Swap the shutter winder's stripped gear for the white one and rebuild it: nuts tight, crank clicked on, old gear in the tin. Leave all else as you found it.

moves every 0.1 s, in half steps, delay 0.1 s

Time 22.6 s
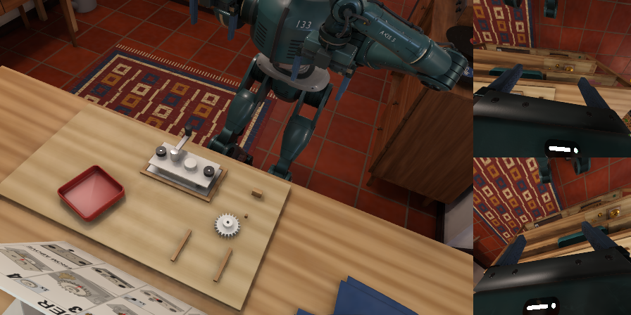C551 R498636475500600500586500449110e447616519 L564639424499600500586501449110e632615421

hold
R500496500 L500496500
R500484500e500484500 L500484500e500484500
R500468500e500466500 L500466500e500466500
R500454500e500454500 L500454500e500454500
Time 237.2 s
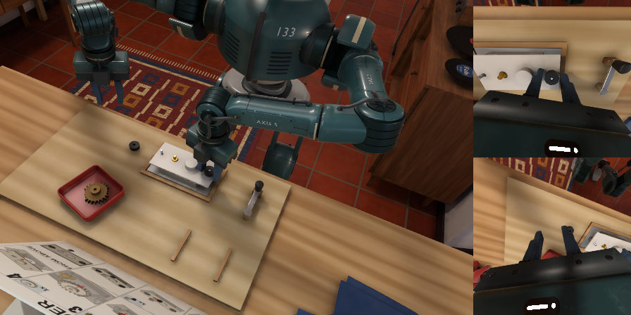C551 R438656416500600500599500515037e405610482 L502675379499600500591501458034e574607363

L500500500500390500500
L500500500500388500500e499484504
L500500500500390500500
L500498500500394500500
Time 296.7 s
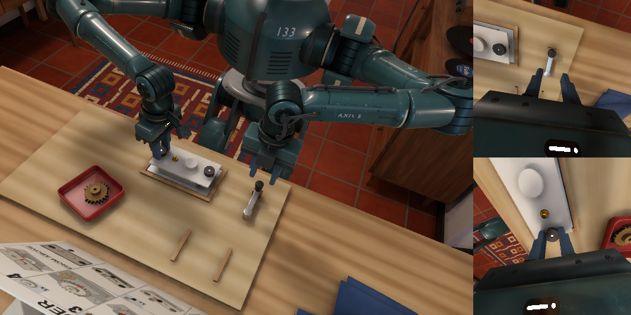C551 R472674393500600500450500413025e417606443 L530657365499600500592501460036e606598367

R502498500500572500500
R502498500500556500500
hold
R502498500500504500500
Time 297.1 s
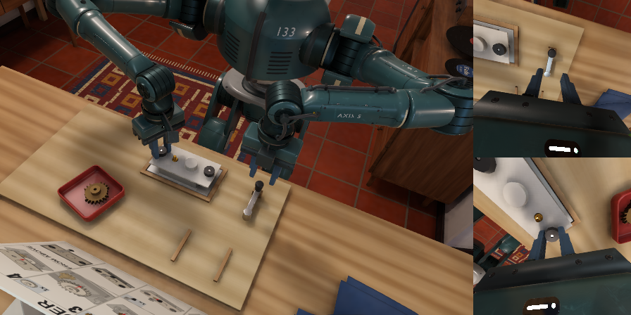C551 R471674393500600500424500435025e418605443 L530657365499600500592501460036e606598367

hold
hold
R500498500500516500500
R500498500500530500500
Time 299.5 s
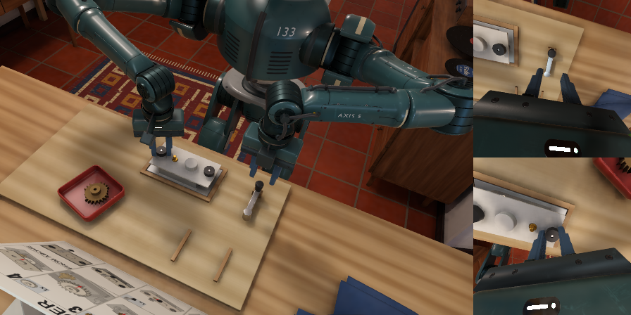C551 R471674393500600500401500488025e418603443 L530657365499600500592501460036e606598367

hold
R500500500500504500515
R500500500500504500509
hold
hold
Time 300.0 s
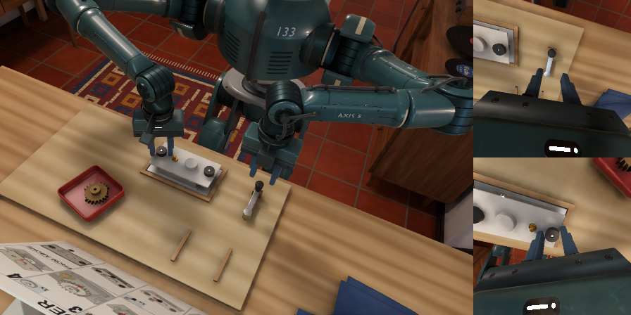C551 R471674393500600500401500490034e418603443 L530657365499600500592501460036e606598367

hold
hold
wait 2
R502484500 L498502498
R502466500500500500503 L495506493
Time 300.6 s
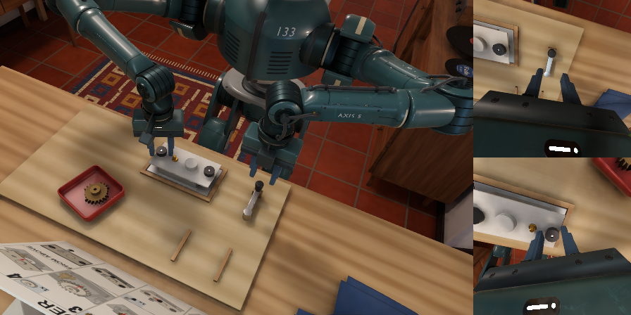C551 R472673393500600500400500490034e418603443 L530657365499600500592501460036e606598367

R498446502 L492510488
R492438509500502500508 L489512483
R480442524500506500500 L489514483
R466458542500510500510 L491514484
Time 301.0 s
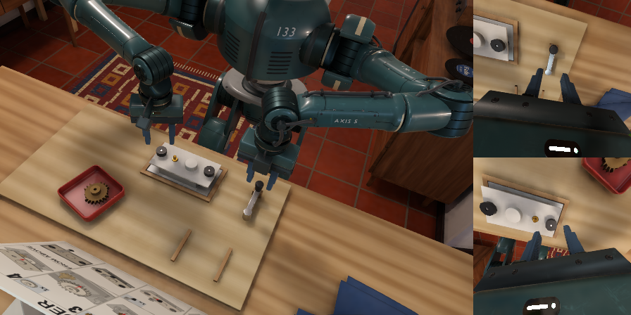C551 R470661395500600500400500492045e417598448 L529660362499600500592501460036e604599366

R458472552500514500500e474492566 L491514484
R455480558500514500511e472498574 L490514481
R455482558502514500500e471506576 L489516483
R451482557502514500511e475510577 L491516484
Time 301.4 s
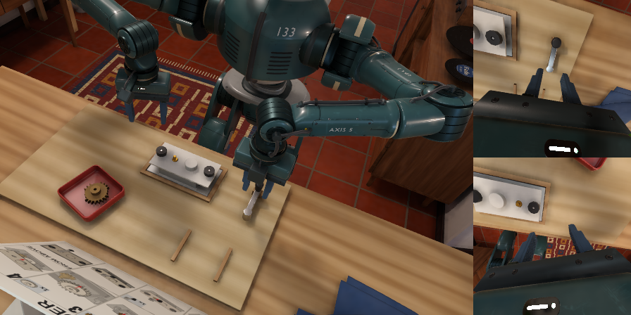C551 R460656407500600499400500502065e411598464 L526663358499600500592501460036e601601365

R451482557502514500500 L493516486
R452482559500514500511 L494518489
R454482560500516500500 L496522491
R455482558502516500511 L497522493
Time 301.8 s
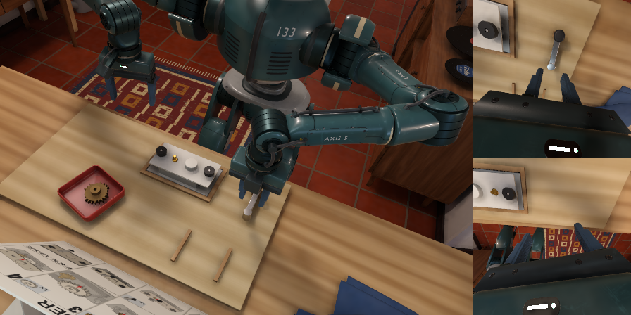C551 R450652419500600499401500513085e407603481 L525667356499600500592501460036e600603364

R455482556502514500500 L498522498
R455482558500514500511 L500524500
R455480558500514500500 L500524502
R455482556502514500506 L500522500
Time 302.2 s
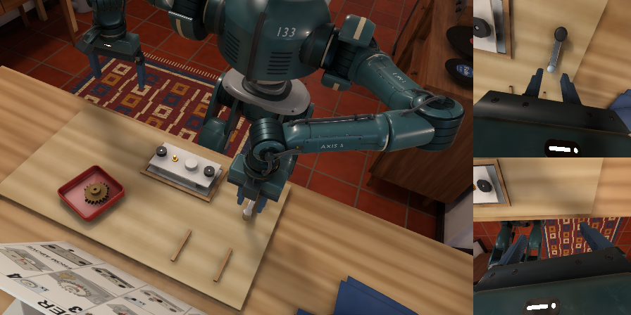C551 R440648431501600499403501524105e406610497 L525672356499600500592501460036e599605364

R462486545502510500500 L500520500
R473488531502508500500 L500516500
R486494516
hold
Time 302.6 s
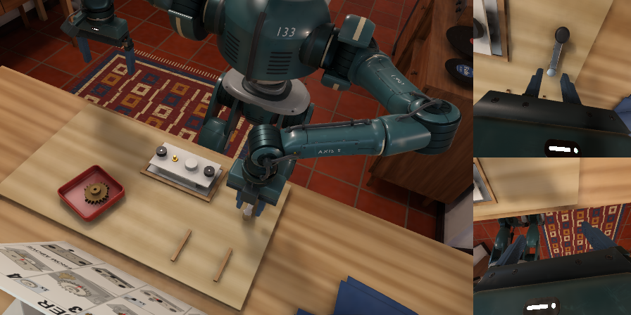C551 R434646438501600500404501529110e407615504 L525675356499600500592501460036e599607363

R500500500
hold
L500500500
L500504500
L500508500
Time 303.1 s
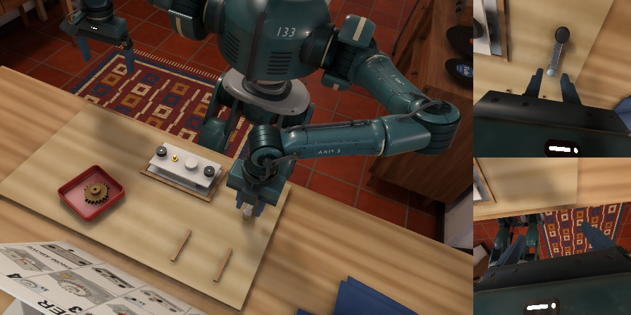C551 R434646438500600500404500529110e407615504 L525675356499600500592501460036e599607363

L500514500e498500500
L500518500e496500499
L500520500
L500518500
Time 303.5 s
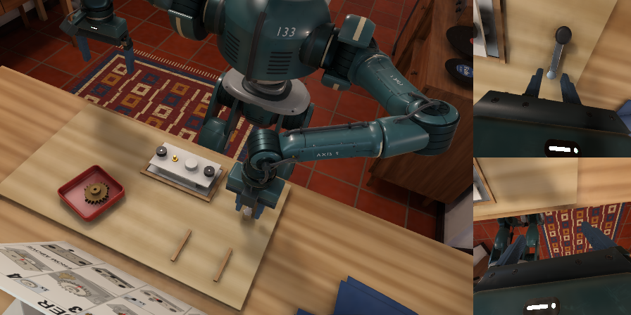C551 R434646438500600500404500529110e407615504 L525679356499600500592501460036e598608363

L498514500
L498510502
L500506502
hold
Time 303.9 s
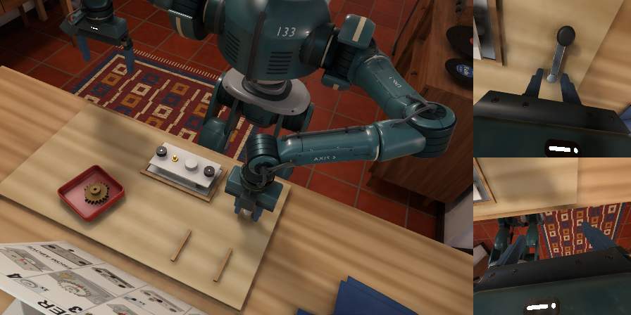C551 R434646438500600500404500529110e407615504 L525681356499600500592501460036e598609363

hold
L500500498500500500465
hold
L500500500
hold
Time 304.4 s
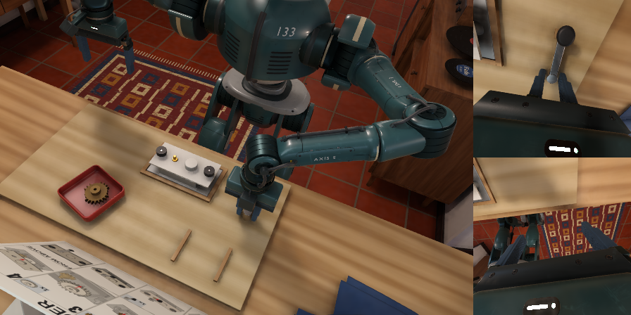C551 R434646438500600500404500529110e407615504 L525681356499600500592501460020e598609363

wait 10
L500498500
L500494500
L500490500
L500488500
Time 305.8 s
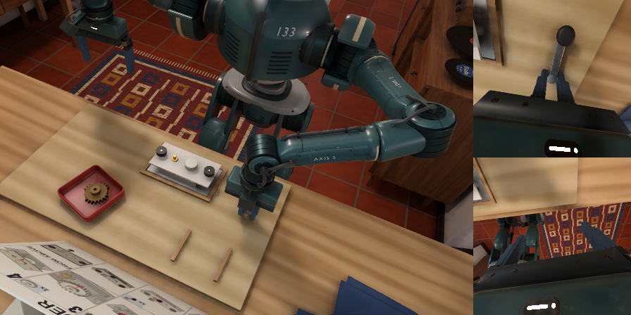C551 R434646438500600500404500529110e407615504 L525681356499600500592501460019e598609363

L500488498
L500488498
L500490500
L500492502
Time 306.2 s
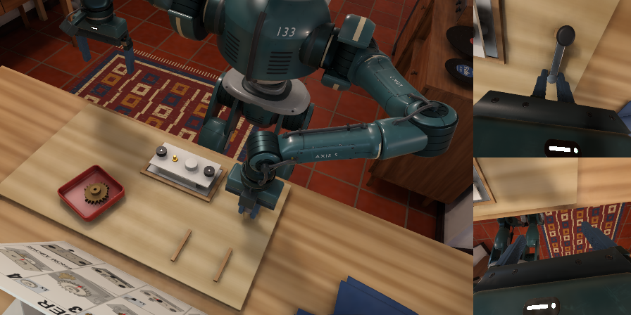C551 R434646438500600500404500529110e407615504 L525678355499600500592501460019e598608363

hold
hold
hold
L500484500
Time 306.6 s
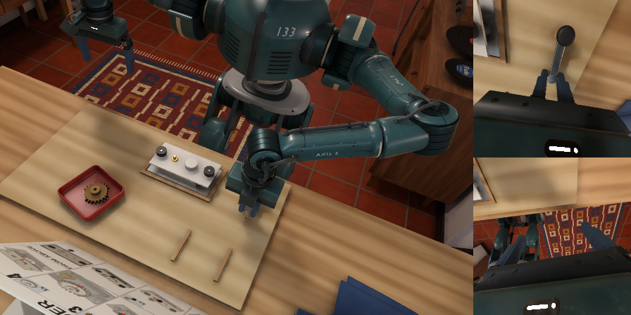C551 R434646438500600500404500529110e407615504 L525678356499600500592501460019e598607363

L500464500
L495444503
L487438512
L467456528e471472504
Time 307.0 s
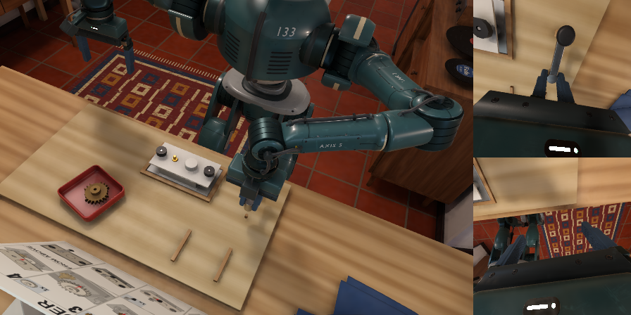C551 R434646438500600500404500529110e407615504 L524668357499600500592501460019e598603364

L448480544e449478501
L436496552e437488499
L436498552e434492500
L436500550e434494504
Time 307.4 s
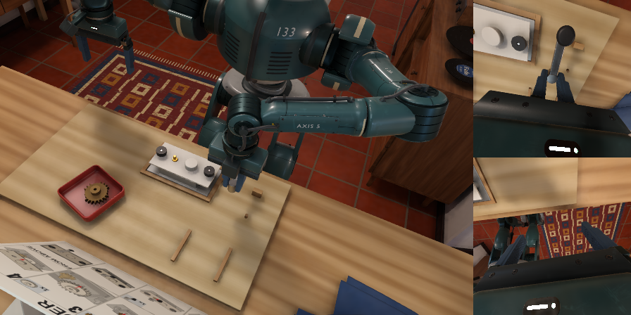C551 R434646438500600500404500529110e407615504 L511665366500600500592500460019e586600364

L435498547e433494508
L432498549e430496510
L434500551e428498513
L436502552e431500516
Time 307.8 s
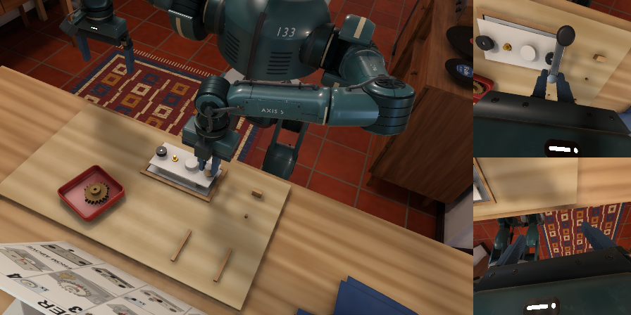C551 R434646438500600500404500529110e407615504 L497665377500600500592500460019e571599366

L437502548e432500520
L437500548e434500523
L441502547e437500525
L456510535e453508519
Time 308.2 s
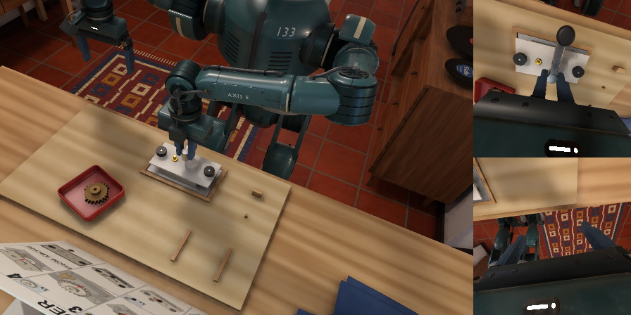C551 R434646438500600500404500529110e407615504 L484665387500600500592500460019e556599371

L473518519e471512510
L490514506
L498504502
hold
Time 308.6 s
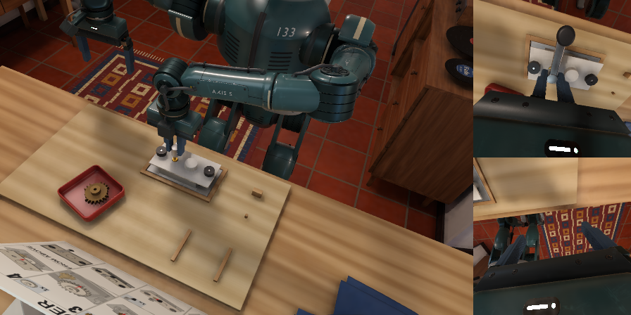C551 R434646438500600500404500529110e407615504 L480668389499600500592501460019e553601372

hold
L500500500
L500502498
L498502498
L498502498
hold
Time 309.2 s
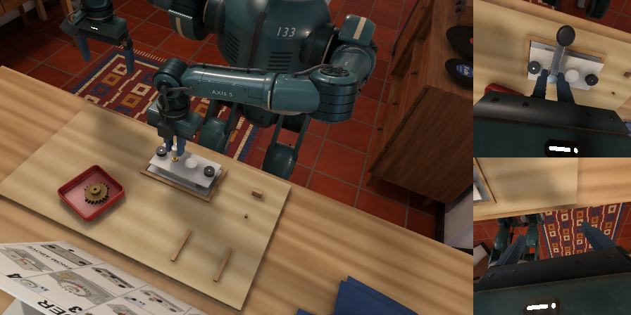C551 R434646438500600500404500529110e407615504 L480668389499600500592501460019e552601372

L498500498
hold
L500500500
hold
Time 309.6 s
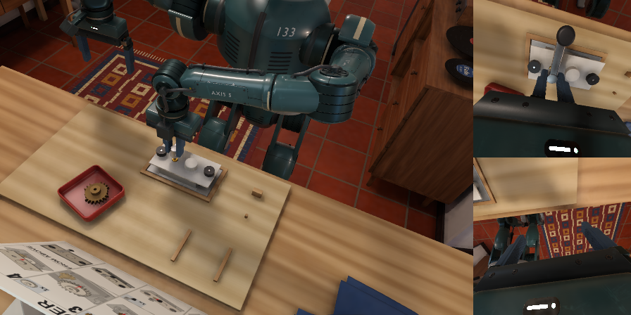C551 R434646438500600500404500529110e407615504 L480668389499600500592501460019e552601372

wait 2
L500500500
L500502500
L500504500
L500504500
L500504500
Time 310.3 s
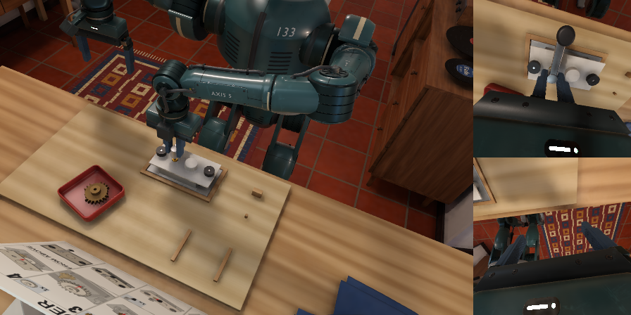C551 R434646438500600500404500529110e407615504 L480669389499600500592501460019e552601372

L500504500
hold
hold
hold
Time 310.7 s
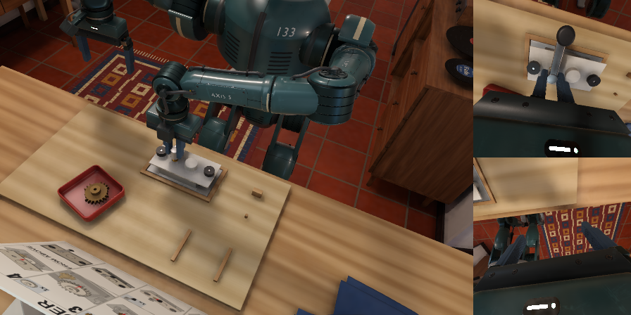C551 R434646438500600500404500529110e407615504 L480670389499600500592501460019e552602372

L500502500
hold
L500504500
L500504500
L500506500
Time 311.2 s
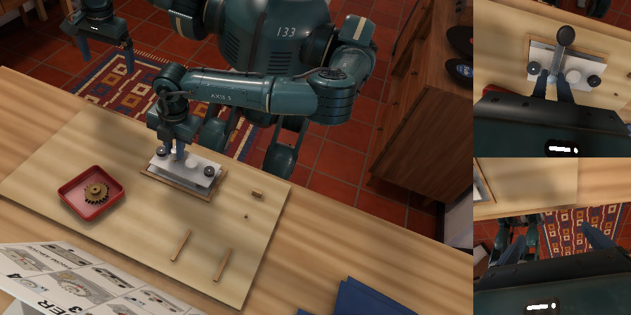C551 R434646438500600500404500529110e407615504 L480671389499600500592501460019e552602372

hold
L500502500
L500502502
hold
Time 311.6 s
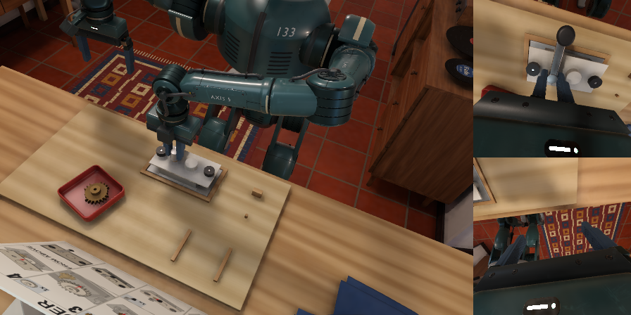C551 R434646438500600500404500529110e407615504 L480671389499600500592501460019e552603372

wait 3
L500502498
hold
L500504500
L500504500
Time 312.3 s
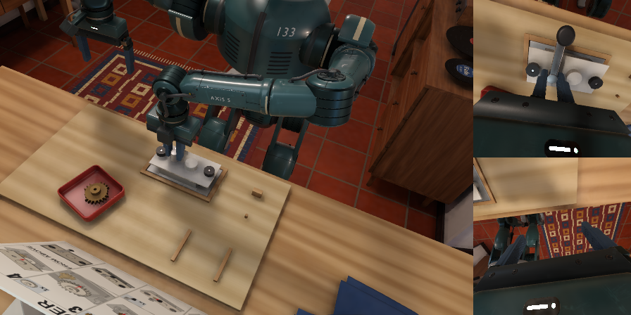C551 R434646438500600500404500529110e407615504 L480672389499600500592501460019e552603372

L500506502
L500508500
L500508500
L500510500
hold
L500512500
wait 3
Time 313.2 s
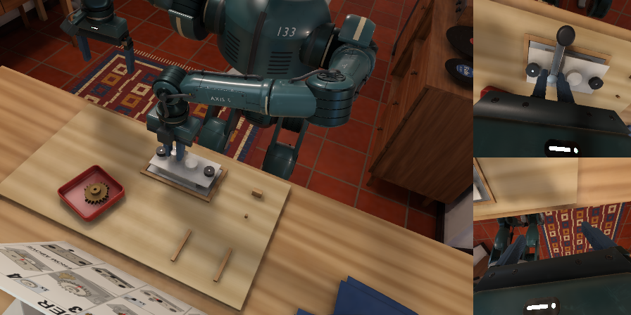C551 R434646438500600500404500529110e407615504 L480672389499600500592501460019e552603372

hold
L500514500
L500516500
L500518500
L500520500
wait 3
L500518500
hold
L500514500
L500512500
L500508500
L500506500
L500502500
L500500500
L500498500
L500496500
L500494500
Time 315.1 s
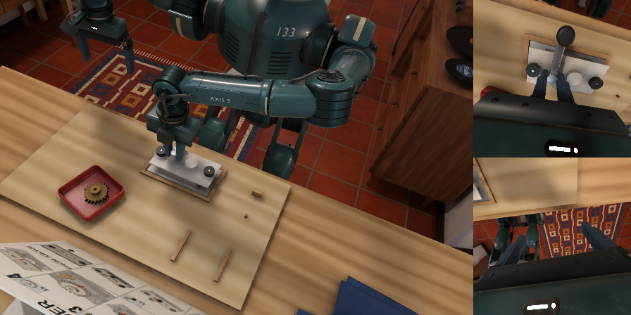C551 R434646438500600500404500529110e407615504 L480672389499600500592501460019e552603372

hold
hold
L500498500
hold
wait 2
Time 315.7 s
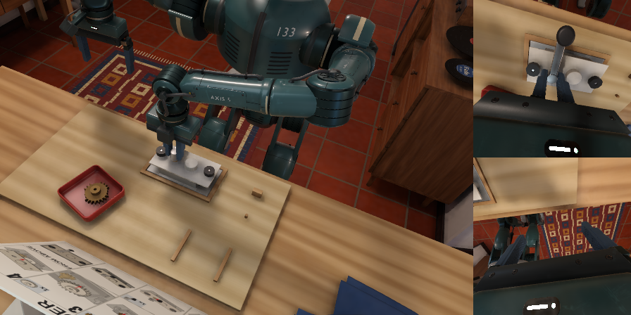C551 R434646438500600500404500529110e407615504 L480671389499600500592501460019e552603372

hold
hold
L500498500
hold
L500496500
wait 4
L502498500
hold
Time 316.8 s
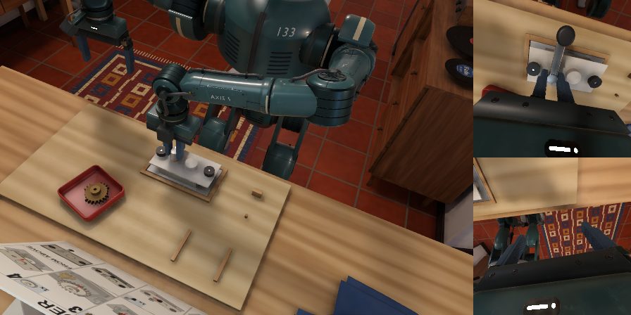C551 R434646438500600500404500529110e407615504 L480671389499600500592501460019e552603372

L500498500
L500496500
hold
hold
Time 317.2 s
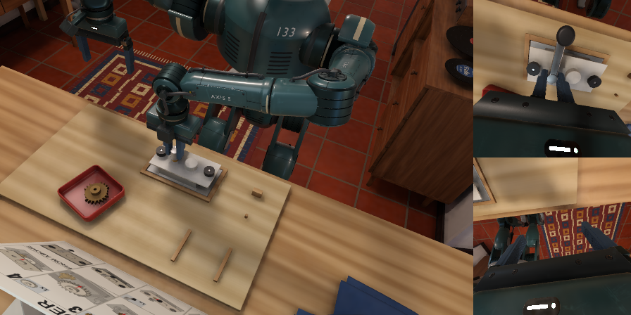C551 R434646438500600500404500529110e407615504 L480670389499600500592501460019e552603372

L500498500
L500496500
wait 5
L500498500
hold
L500496500
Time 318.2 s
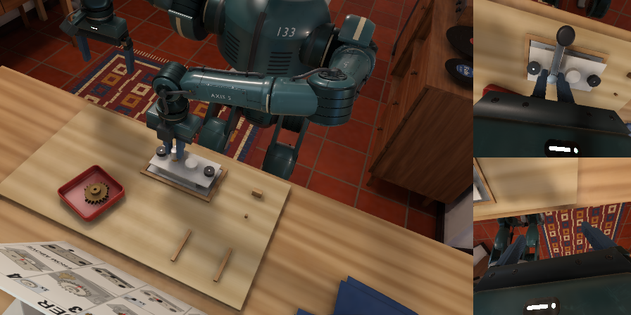C551 R434646438500600500404500529110e407615504 L480670389499600500592501460019e552602372

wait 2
L500498500
hold
L500496500
hold
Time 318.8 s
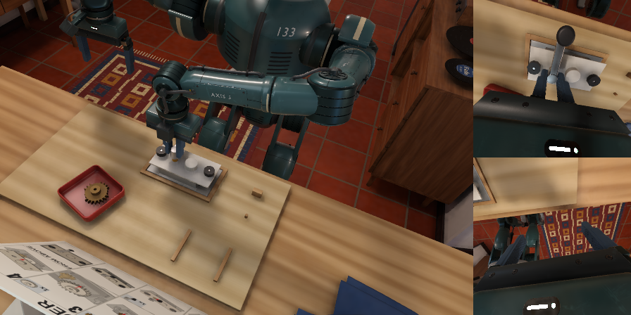C551 R434646438500600500404500529110e407615504 L480669389499600500592501460019e552602372

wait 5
L502500500
L502502500
L500504500
hold
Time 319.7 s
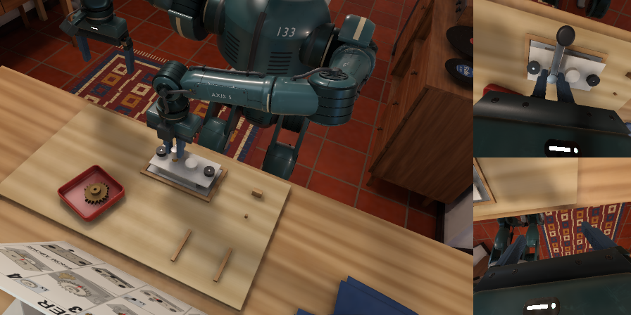C551 R434646438500600500404500529110e407615504 L480670389499600500592501460019e552602372

L500502502
hold
hold
L500500500
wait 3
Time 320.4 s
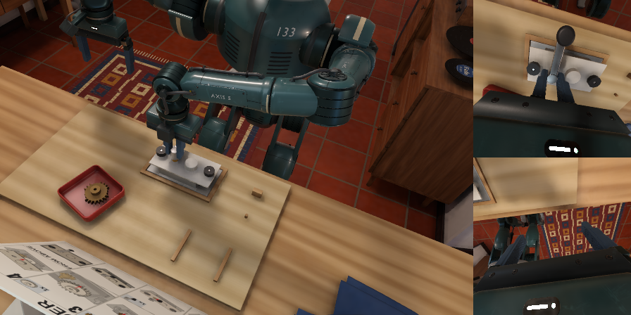C551 R434646438500600500404500529110e407615504 L480670389499600500592501460019e552603372

L500500500
hold
L500502500
L500502500
L500502500
L500502500
L500502500
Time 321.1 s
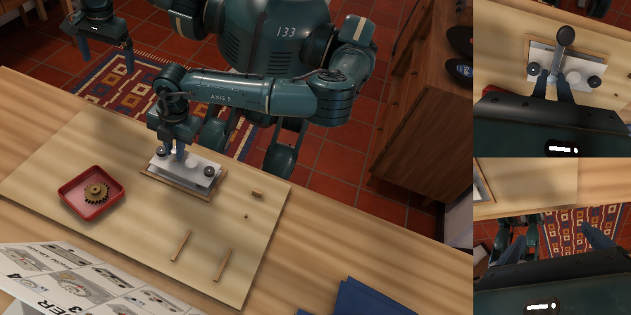C551 R434646438500600500404500529110e407615504 L480671389499600500592501460019e552603372

L500502500
L500502500
hold
hold
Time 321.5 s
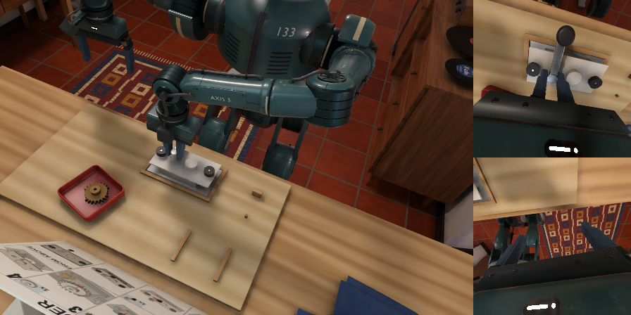C551 R434646438500600500404500529110e407615504 L480672389499600500592501460019e552603372

hold
L502500500
L502502500
hold
L500504500
L500504500
